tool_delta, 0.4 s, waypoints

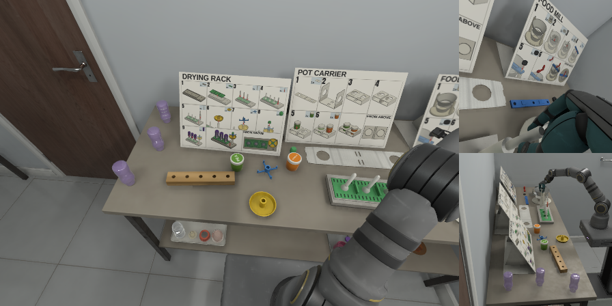R 635 497 376, -1 100 0, 85 1 53, 6, tips 12 26 104, 13 53 106, 6 37 61. Base. Head 5 50. Camera 679, 0 77 64, 100 0 0

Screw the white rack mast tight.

R500500500499500484501t499500500i500500500m500500500 E501504
